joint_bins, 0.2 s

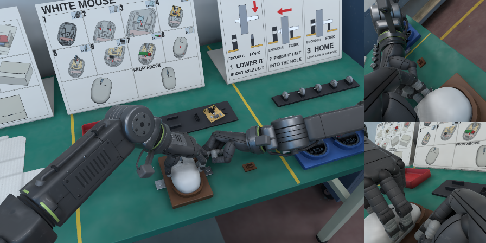R joints 58 47 -82 123 -154 33 -75, 447 21 27, -9 78 -61, 99 15 4, 0, tips 18 37 68, 14 40 105, 5 37 63, -8 34 55, -19 32 50. L joints 82 46 -87 107 110 -61 -47, 442 78 45, 0 0 -100, 19 98 0, 56, tips 13 -3 104, 21 -72 105, 5 -72 106, -8 -33 50, -18 -33 45. Torso joints 605. Camera 123 236 596, 60 -30 -74, -47 -88 -3

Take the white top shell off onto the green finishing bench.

128 128 128 128 128 128 128 0 128 128 128 128 128 128 128 128 128 128 128 128 128 128 128 128 128 128 128 128 128 128 132 128 128 128 128 128 128 128 128 128 128 127 127 128 127 127 128
